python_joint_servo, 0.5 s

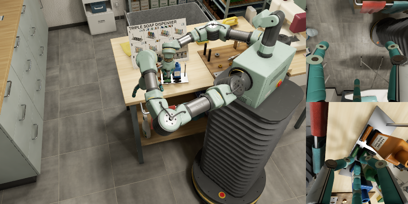R joints 89 -10 -105 60 -123 95 -96, 555 99 87, 14 -10 -98, 74 -65 17, 16, tips 0 -17 147, 13 8 147, -14 8 146. L joints 134 85 -106 116 -136 151 -119, 319 467 316, 0 0 -100, 0 -100 0, 142, tips 0 82 147, 71 -41 147, -71 -41 147. Torso joints 433. Base. Camera -341 1022 1231, 51 -44 -74, -69 -72 -4
right.servo_j([1.549, -0.177, -1.825, 1.045, -2.140, 1.666, -1.670])
right.gripper.move(0.016)
right.move_thumb(0.000, -0.017, 0.147)
right.move_index(0.013, 0.008, 0.147)
right.move_middle(-0.014, 0.008, 0.146)
left.servo_j([2.347, 1.482, -1.846, 2.017, -2.372, 2.629, -2.072])
left.gripper.move(0.142)
left.move_thumb(0.000, 0.082, 0.147)
left.move_index(0.071, -0.041, 0.147)
left.move_middle(-0.071, -0.041, 0.147)
torso.move(0.433)
base.move(0.000, 0.000, 0.000)

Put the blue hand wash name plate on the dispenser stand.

right.servo_j([1.668, -0.154, -1.770, 1.097, -2.108, 1.780, -1.719])
right.gripper.move(0.017)
right.move_index(0.014, 0.008, 0.147)
right.move_middle(-0.014, 0.009, 0.147)
left.servo_j([2.344, 1.482, -1.846, 2.018, -2.369, 2.624, -2.068])
